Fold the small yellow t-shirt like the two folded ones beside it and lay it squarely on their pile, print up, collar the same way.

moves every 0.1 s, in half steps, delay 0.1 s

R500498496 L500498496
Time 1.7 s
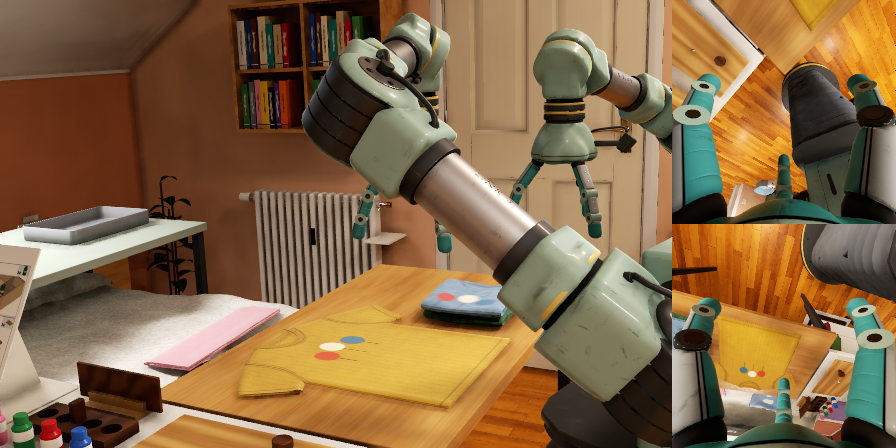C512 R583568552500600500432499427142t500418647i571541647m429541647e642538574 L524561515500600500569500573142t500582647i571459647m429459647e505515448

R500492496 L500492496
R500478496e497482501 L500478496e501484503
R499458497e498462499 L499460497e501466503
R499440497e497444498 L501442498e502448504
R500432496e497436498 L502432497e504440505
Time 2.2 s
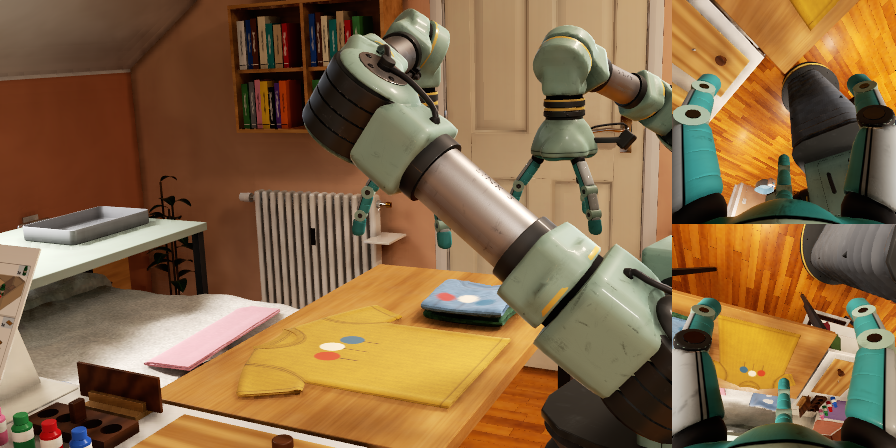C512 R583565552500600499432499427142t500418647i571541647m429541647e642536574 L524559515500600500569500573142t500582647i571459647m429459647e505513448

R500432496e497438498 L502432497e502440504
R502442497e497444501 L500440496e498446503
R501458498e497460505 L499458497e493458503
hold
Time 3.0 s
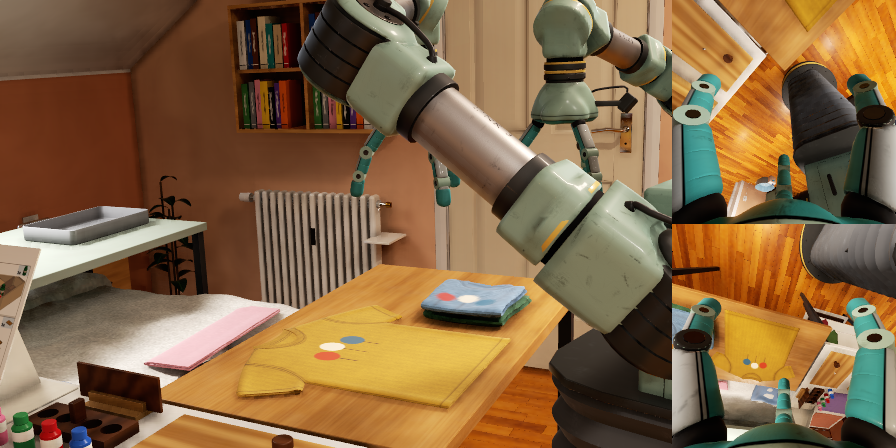C512 R583553552500600499432499427142t500418647i571541647m429541647e642524574 L524546515500600500569500573142t500582647i571459647m429459647e505500448

hold
hold
B502498498
B507493493
L501498498 B515486486
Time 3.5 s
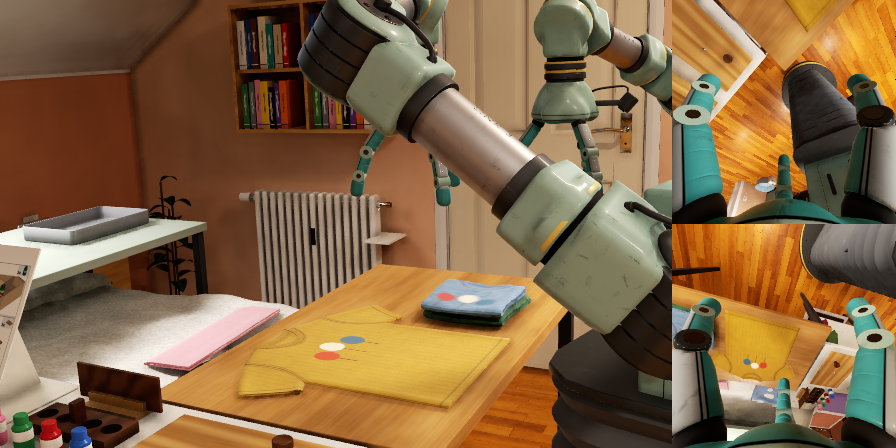C512 R583553552500600500431500427142t500418647i571541647m429541647e642523575 L524546515500600500569500573142t500582647i571459647m429459647e505500448

B523478479
B530471473
B536464467
B541459461
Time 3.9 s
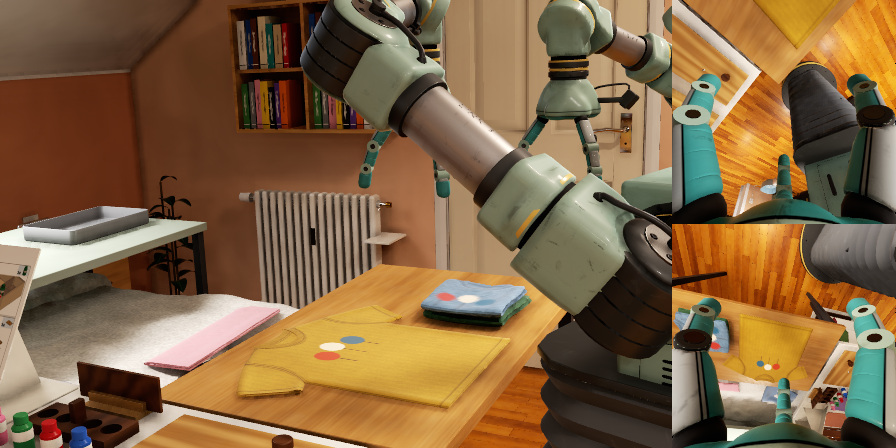C512 R589553567500600500427500432142t500418647i571541647m429541647e648524584 L528546534500600500573500568142t500582647i571459647m429459647e505500466

B545454457
B548451454
B550449451
B552448450
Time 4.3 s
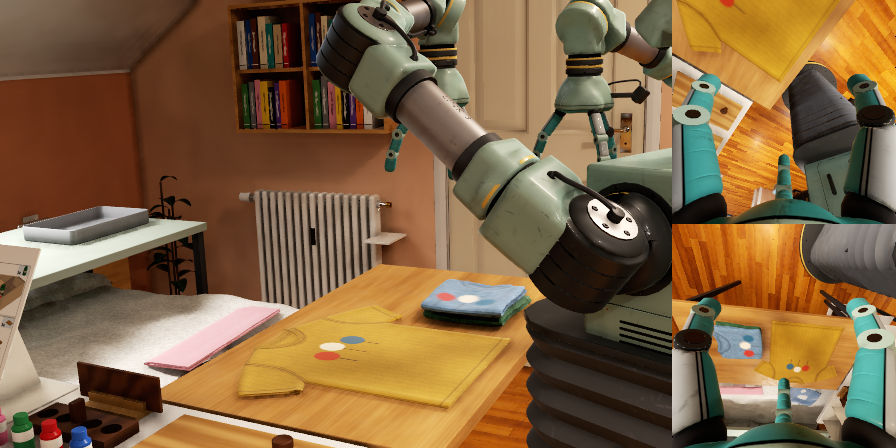C512 R607553599500600500418500443142t500418647i571541647m429541647e670523609 L542546574500600500582500557142t500582647i571459647m429459647e509500513

B552447450
B551448452
B548451454
B544456458
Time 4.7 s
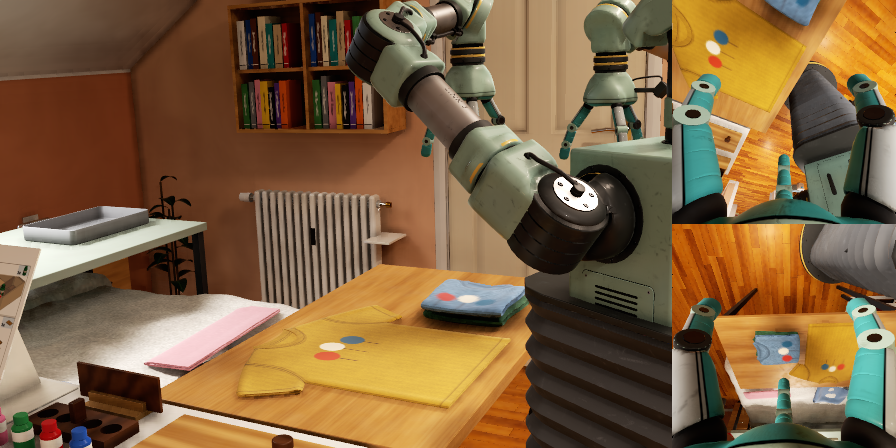C512 R626553625500600499412499453142t500418647i571541647m429541647e686523624 L558546608500600499588500547142t500582647i571459647m429459647e517500546

B539460462
B534466468
B528472473
B521480480
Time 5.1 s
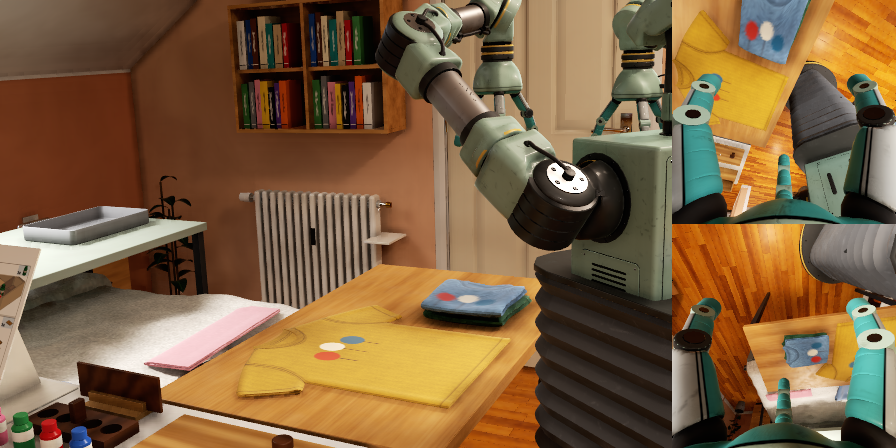C512 R646553645499600499407499463142t500418647i571541647m429541647e709523640 L577546636500600499593500537142t500582647i571459647m429459647e530500583

B514487487
hold
hold
hold
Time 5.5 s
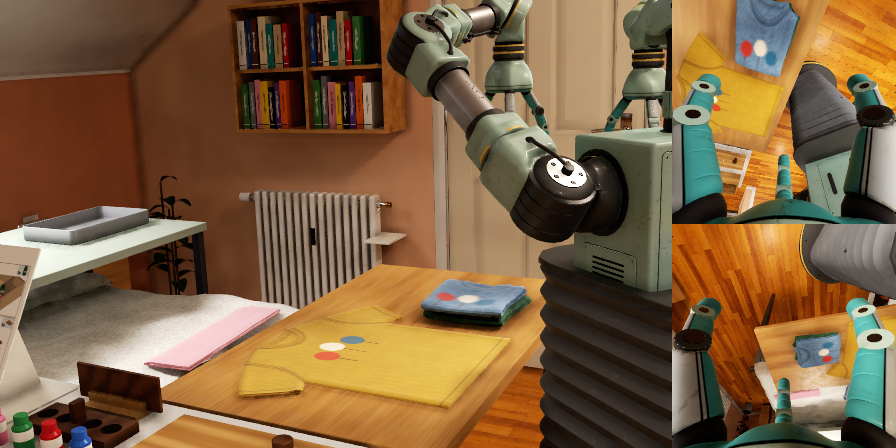C512 R650553649499600499406499465142t500418647i571541647m429541647e713523643 L581546642500600499594500535142t500582647i571459647m429459647e533500590

hold
hold
hold
hold
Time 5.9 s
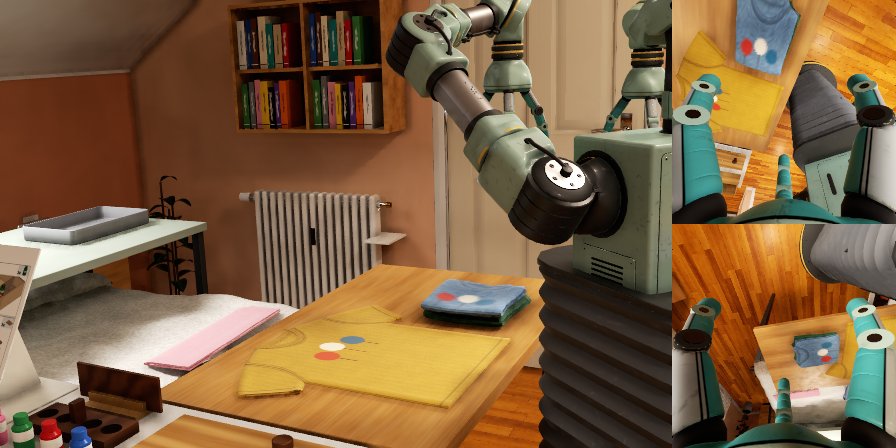C512 R650553648499600500406499465142t500418647i571541647m429541647e713523643 L581546641500600500594500535142t500582647i571459647m429459647e534500590

hold
hold
R494498494t500504500i497498500m503498500 L494498494t500496500i496502500m504502500
R491500495t500512500i490494500m510494500 L490500497500498500500t500488500i489506500m511506500
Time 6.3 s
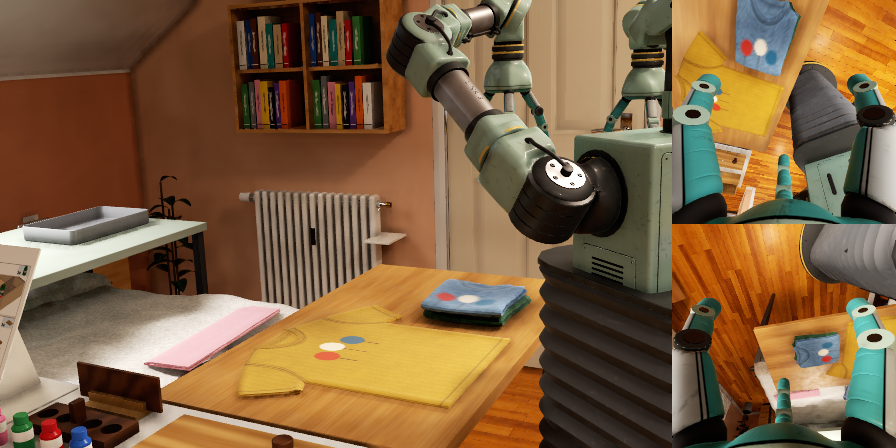C512 R650553649499600500406499465142t500418647i571541647m429541647e713523643 L581546641500600500594500535142t500582647i571459647m429459647e534500590

R485502494500498500500i490494500m510494500e489494503 L482504499t500488500i490506500m510506500
R477504488500496500500t500510500i491495500m509495500e483494506 L473508498500496500500t500490500i491506500m509506500
R466508482501492498500t500507499i491495499m509495499e471492510 L462510498501494498500t500493500i491506500m509506500
R455510478501490498500t500506500i491495500m509495500 L451514496501492498500t500495500i490506500m510506500
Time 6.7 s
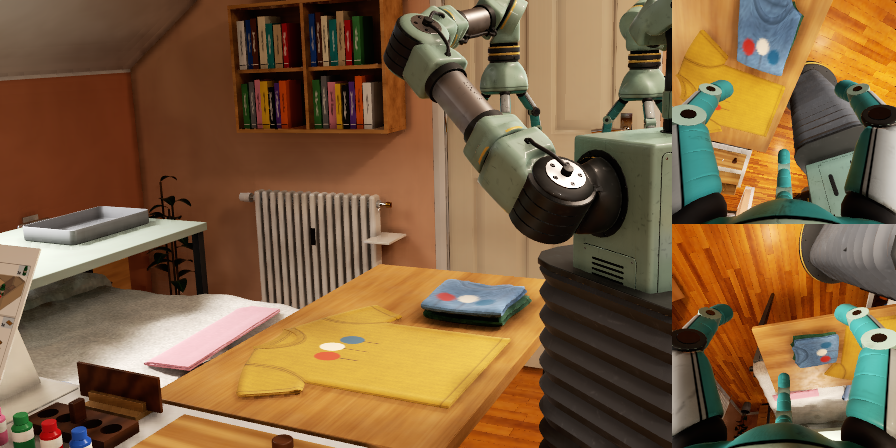C512 R648554648500600499407499464121t500431647i559534647m441534647e712523643 L578547642500600499593500536121t500568647i559466647m441466647e532501590

R444516474501488498500t500505500i490495500m510495500 L439518497501488498500t500495500i490505500m510505500
R436520471501488498500t500506500i490494500m510494500 L429524498501486498500t500494500i490505500m510505500
R427526466501486498500t500507500i490494500m510494500 L419528499503484499500t500493500i490505500m510505500
R421528465503484499500t500508500i490494500m510494500 L410534498504484498500t500492500i490506500m510506500
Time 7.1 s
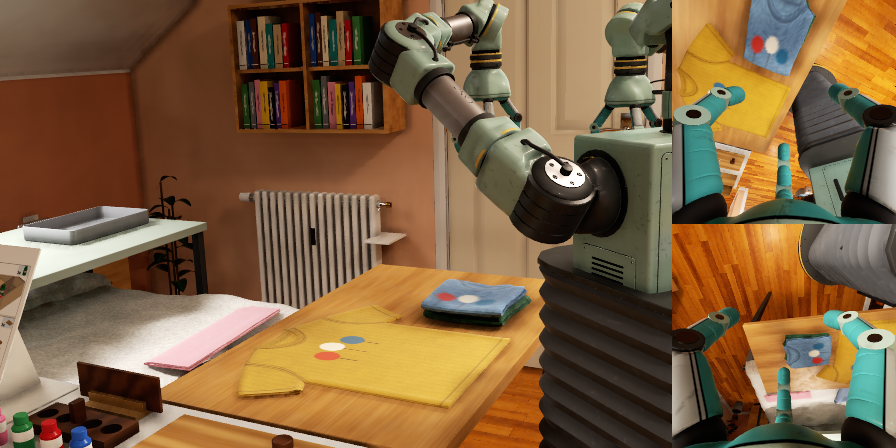C512 R638557644501600500409501457095t500440647i546527647m454527647e702523647 L568551642501600500590499543095t500560647i546473647m454473647e524504587

R415534459504482498500t500508500i496498500m504498500 L404540497504484498500t500492500i496502500m504502500
R410538456504482498500t500508500i496498500m504498500 L400544496502482497500t500491500i496502500m504502500
R408542455502480497500t500508500 L399546498501480498500t500491500i498501500m502501500
R408544455501480498500t500499500i499499500m501499500 L399548498501480498500t500503500
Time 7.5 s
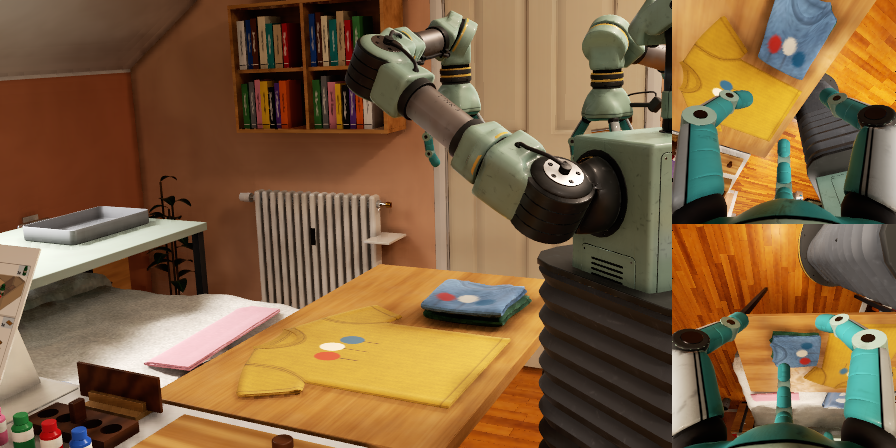C512 R626562639502600502413503450082t500449647i541524647m459524647e692525651 L555557642502600502587497550081t500551647i541476647m459476647e516508583

R413546455501480498500t500504499i489494498m511494498 L401552499501480498500t500496499i490506498m510506498
R415548454503480499500t500503500i499499500m501499500 L403554498504480498500t500496500i499501500m501501500
R418550454504480498500t500508499i493496499m507496499 L406556498504480498500t500493499i494504499m506504499
R418552454504480498500t500503501i504502501m496502501 L408556499504480498500t500497500i504498501m496498501
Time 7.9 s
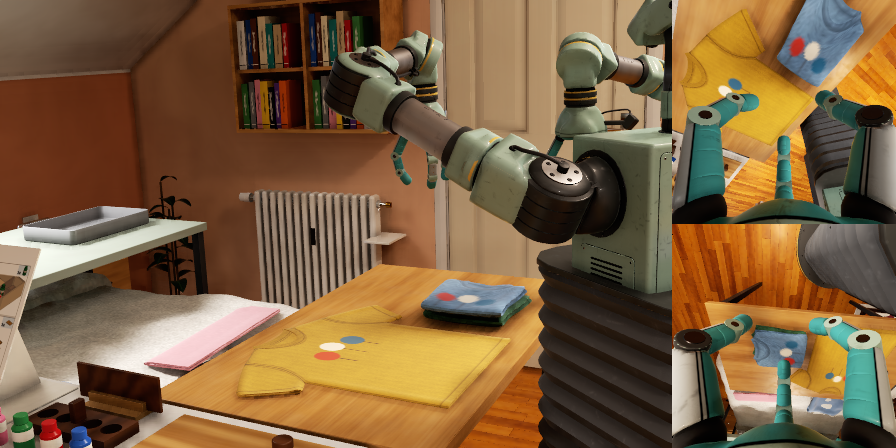C512 R612569633503600503419505441070t500453646i536521646m464521646e675528654 L539565642504600503581495559070t500547647i535480646m465480646e507514578

R418554454502480497500t500501500 L410558498503480499500
R420556455501480498500 L412560499501480498500
R425556453501480498500 L412562499501480498500
R427558454501480498500 L414562500502480497500
